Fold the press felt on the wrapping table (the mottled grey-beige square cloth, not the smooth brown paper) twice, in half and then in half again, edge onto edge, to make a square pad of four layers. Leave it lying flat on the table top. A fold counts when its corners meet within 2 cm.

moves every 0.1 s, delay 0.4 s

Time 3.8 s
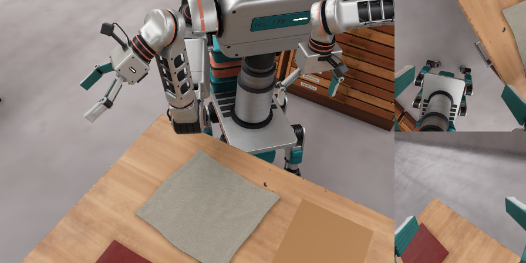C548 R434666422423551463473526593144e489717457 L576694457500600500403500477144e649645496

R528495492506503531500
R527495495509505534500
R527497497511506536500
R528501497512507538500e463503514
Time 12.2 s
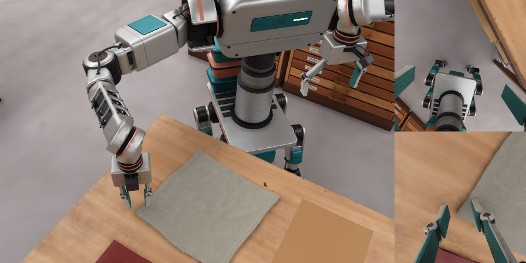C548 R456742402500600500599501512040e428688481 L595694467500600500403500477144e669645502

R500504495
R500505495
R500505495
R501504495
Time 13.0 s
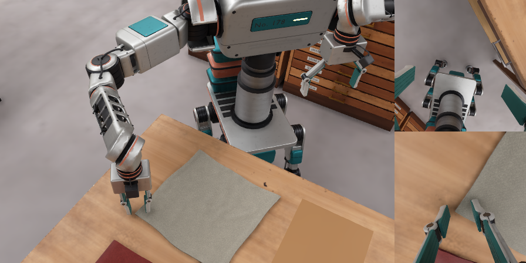C548 R456745399500600500599500513040e431689478 L595694467500600500403500477144e669645502

R500500500
hold
hold
hold
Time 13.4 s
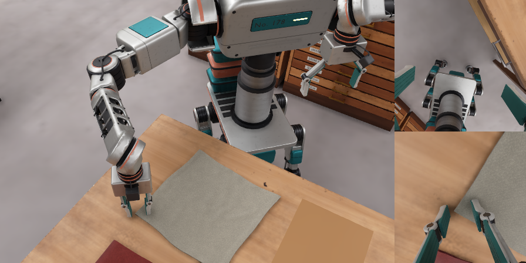C548 R457747398501600500599499513040e432690478 L595694467500600500403500477144e669645502

hold
hold
R499503500
R499505499499500501460
R499506499
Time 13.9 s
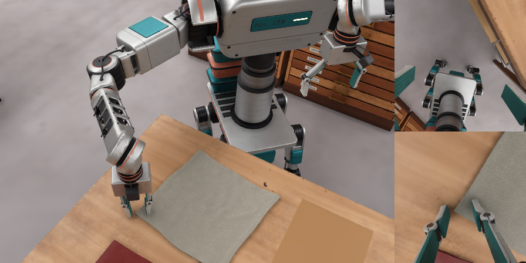C548 R457747398500600500599500513040e432690478 L595694467500600500403500477144e669645502

hold
hold
hold
hold
R499501500
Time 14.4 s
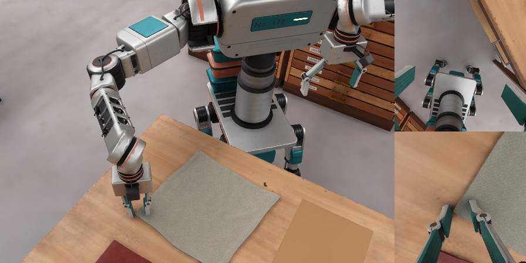C548 R457747398500600499599500513007e431690478 L595694467500600500403500477144e669645502

R499493501
R500482502500497500500
R504466507500491500500
R509453513500484500500
R515448522501480501500
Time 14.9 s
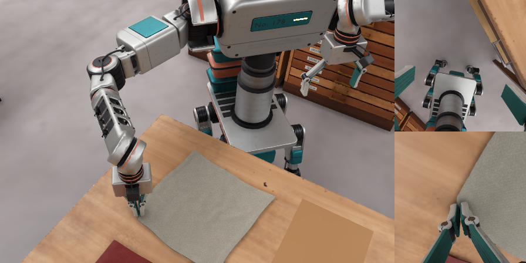C548 R457747398500600499599500513003e431690478 L595694467500600500403500477144e669645502

R520449530501478501500
R525455538501477500500
R529461544501476500500
R532471549502476500500
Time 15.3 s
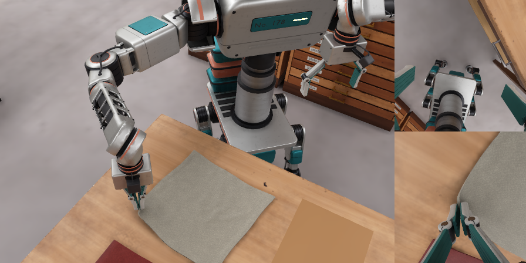C548 R458736401500600499597501524003e430684480 L595694467500600500403500477144e669645502

R535480552502477500500
R536492554502477500500
R536502554502476499500
R535514552502476499500
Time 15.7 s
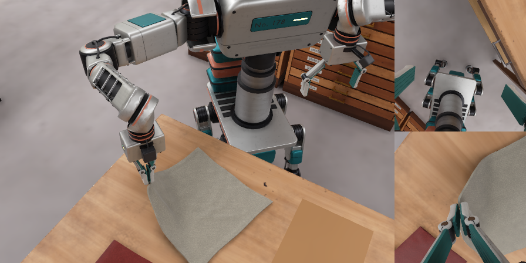C548 R467720414499600498587502550003e426678485 L595694467500600500403500477144e669645502

R533524549502476499500
R529534543502477500500
R524540537501478499500
R518539527501481499500
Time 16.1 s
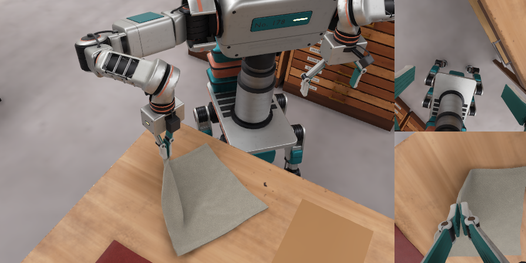C548 R479718431499600498570502571003e422678489 L595694467500600500403500477144e669645502

R512533518501485499500
R506520509501491499500
hold
hold
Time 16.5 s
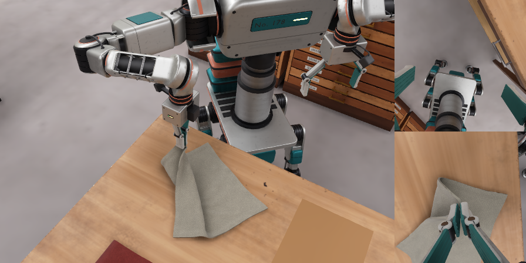C548 R489729446499600499549501587003e421683491 L595694467500600500403500477144e669645502

R500501500500499500500
hold
hold
hold
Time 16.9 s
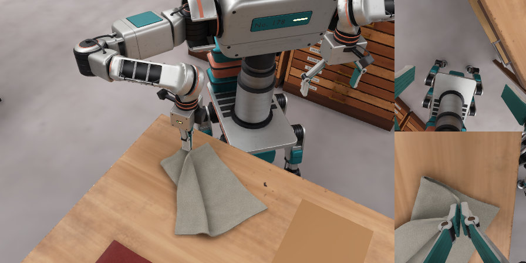C548 R491736449500600500539500592003e420685492 L595694467500600500403500477144e669645502

R503500504500503500500
R506500507500505500500
R509500510500508500500
R511500510500509500500
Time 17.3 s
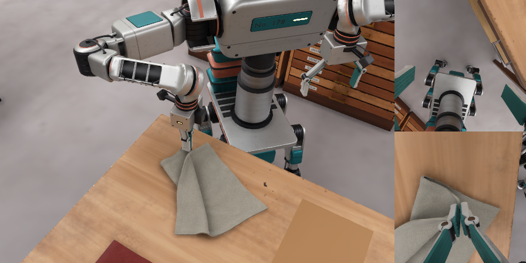C548 R491736449500600500539500592003e420685492 L595694467500600500403500477144e669645502

R511500511500510500500
R511500511500510500500
R511500512500510499500
R511500512501511499500
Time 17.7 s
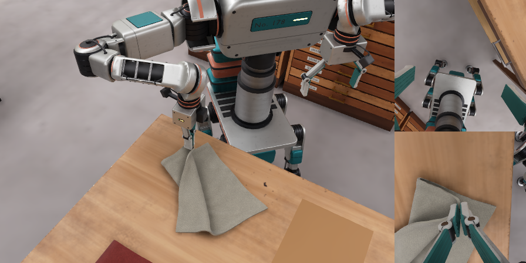C548 R494736452499600500546501589003e421685491 L595694467500600500403500477144e669645502

R511500511501511499500
R511500511501511500500
R510500510500510500500
R509500509500508500500
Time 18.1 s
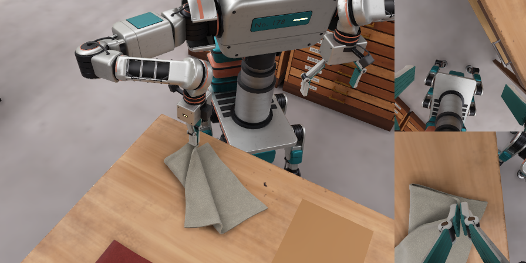C548 R497736456500600500556500583003e422685489 L595694467500600500403500477144e669645502

R506500506500505500500
R503500503500503500500
hold
hold
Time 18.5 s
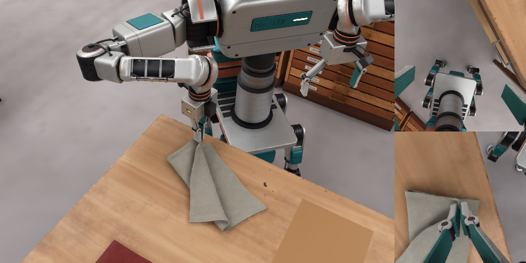C548 R501736459500600500566500575003e423686487 L595694467500600500403500477144e669645502

hold
hold
R504504503500502500500
R508508507500503500500
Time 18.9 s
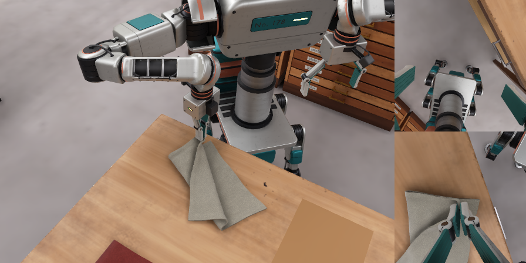C548 R502736460500600500568500574003e424686487 L595694467500600500403500477144e669645502

R510513508500504500500
R509516508
R506517506
R504515504500500499517
R503510502
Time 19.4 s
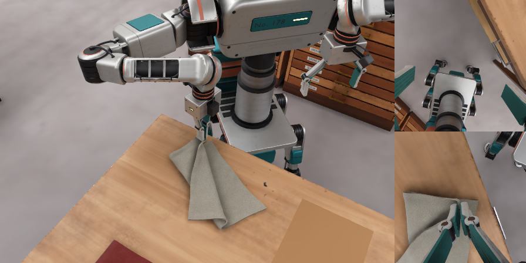C548 R504738461500600500570501572003e425687486 L595694467500600500403500477144e669645502

hold
hold
R500499500500500500503
R502491501
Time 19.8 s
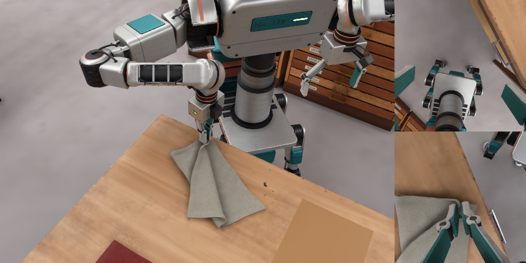C548 R506743463500600500570500571020e425690485 L595694467500600500403500477144e669645502

R503481501500501500508
R504472495
R501467486500501500509
R496470471500502500500
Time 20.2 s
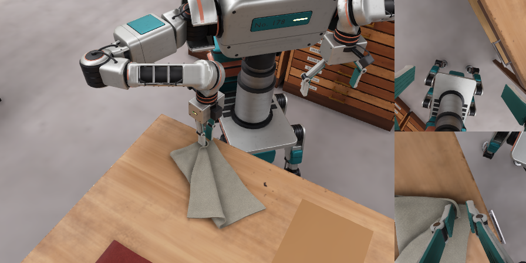C548 R506743463500600500570500571023e425689485 L595694467500600500403500477144e669645502

R491475458
R487484447500503500500
R485491442500504501500
R484496439500504501500
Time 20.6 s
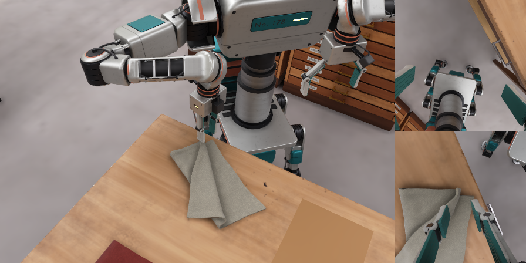C548 R506733459500600500571500570040e427685483 L595694467500600500403500477144e669645502

R484499439499504501500
R484499439499504500500
R484500439499504500500
R484501440499504500500
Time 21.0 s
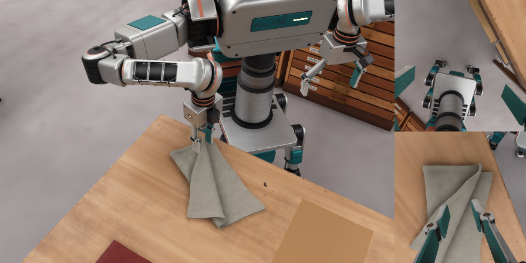C548 R502728440500600501574499567040e430683480 L595694467500600500403500477144e669645502

R484502440498504501500
R485507443498503501500
R486512449498503501500
R490518461
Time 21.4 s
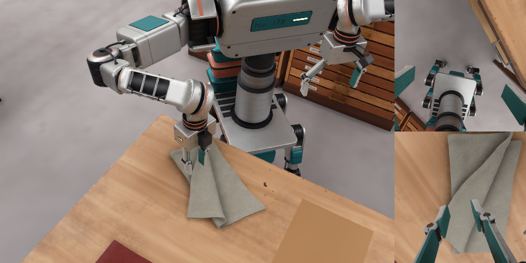C548 R496728420501600501577499564040e435681475 L595694467500600500403500477144e669645502

R493519473
R497513486499501500500
R498506494
R500502498499500500500
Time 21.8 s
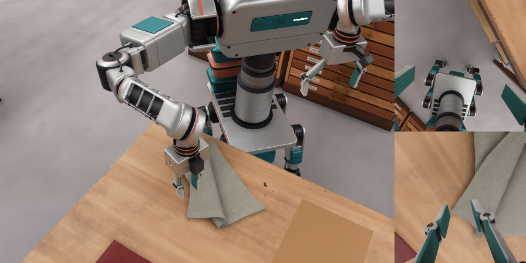C548 R491731402500600501579499561040e443681469 L595694467500600500403500477144e669645502

hold
hold
hold
R502507498500499500500
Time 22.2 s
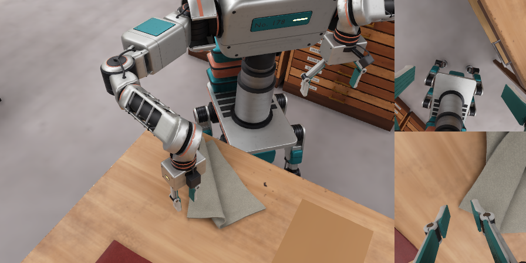C548 R490734398500600500580500560040e444682468 L595694467500600500403500477144e669645502

R505514496500498500500
R508521494500496500500
R508524494500496500500
R506524495
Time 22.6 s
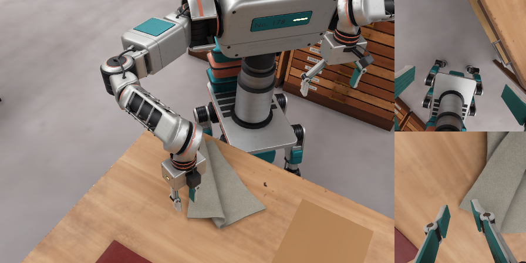C548 R490735398500600500580500561040e444682468 L595694467500600500403500477144e669645502

R503521497
R502517499499499500500
R501513500
R500508500
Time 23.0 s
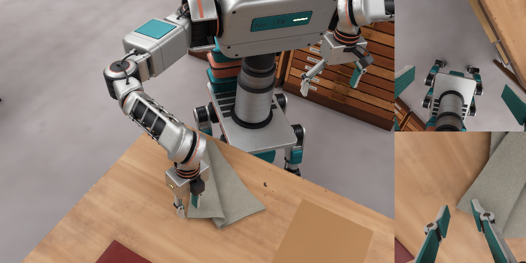C548 R493743396500600500577500564040e447686466 L595694467500600500403500477144e669645502

R500505500500500500500
hold
hold
R499504500500500501460
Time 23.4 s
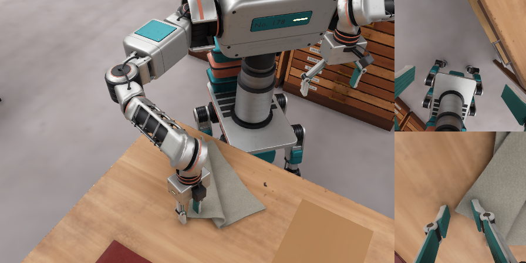C548 R493747396500600499576500564040e447688466 L595694467500600500403500477144e669645502

hold
hold
hold
hold
hold
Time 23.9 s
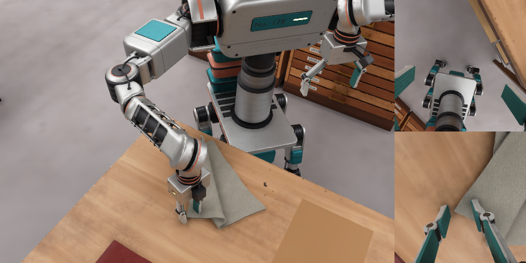C548 R493747396500600500576500564040e447688466 L595694467500600500403500477144e669645502

R500498500500501500500
R501490500500502500500
R506477501500505500500
R514463502500509500500
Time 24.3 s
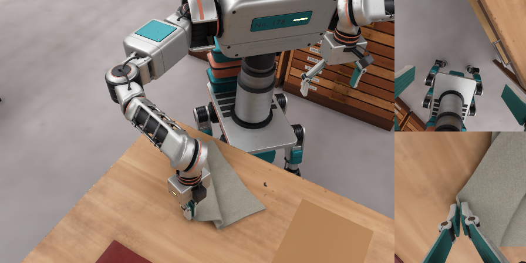C548 R493747396500600500576500564003e447688466 L595694467500600500403500477144e669645502

R526457504500513500500
R536458505500515500500
R545465506500515500500
R552472507500515500500
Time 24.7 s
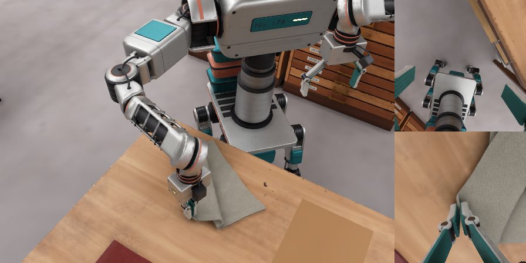C548 R494743396500600500579500562003e448685466 L595694467500600500403500477144e669645502

R557483509501515500500
R559494509501515500500
R558507508500515500500
R554518507500516500500
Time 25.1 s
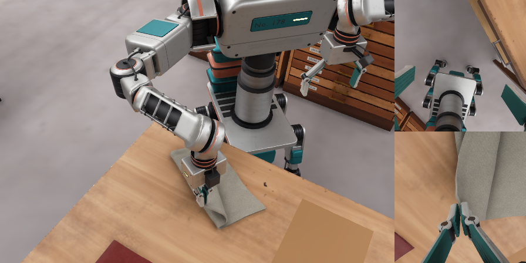C548 R507729398500600499588500548003e456679462 L595694467500600500403500477144e669645502

R545524506500515499500e528522490
R533525505500512499500e521523493
R520520503499508499500
R509512501
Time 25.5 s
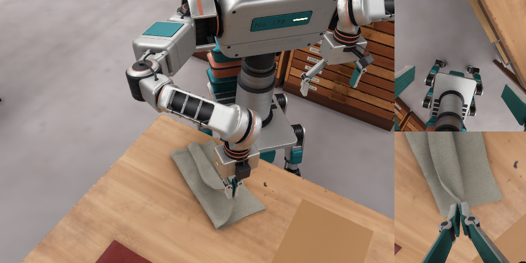C548 R527728400499600500595501531003e468680456 L595694467500600500403500477144e669645502

hold
R500501500500501500500
hold
R500500500
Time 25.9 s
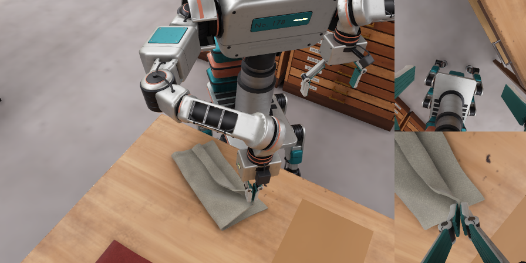C548 R538735402500600500598500518003e474686455 L595694467500600500403500477144e669645502

hold
hold
hold
hold
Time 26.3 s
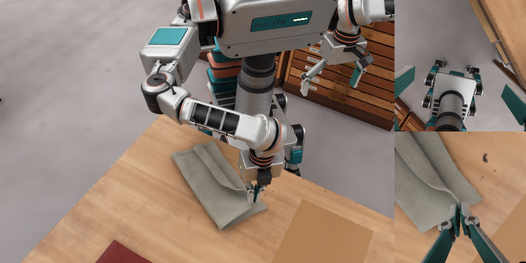C548 R538736402500600500598500517003e474686455 L595694467500600500403500477144e669645502

R506503503500499500500
R513506506501498500500
R518512508
R518516508501498500500
R513518507
R509516505500499500517
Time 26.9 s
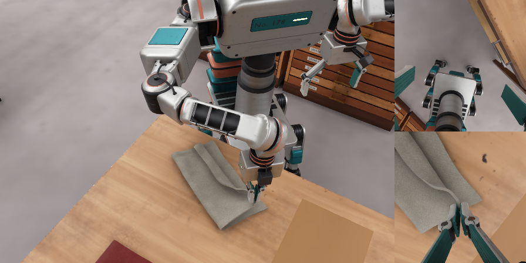C548 R540737403500600500598500519003e475687454 L595694467500600500403500477144e669645502

R505510502
hold
R500502500
R500499500500499499500
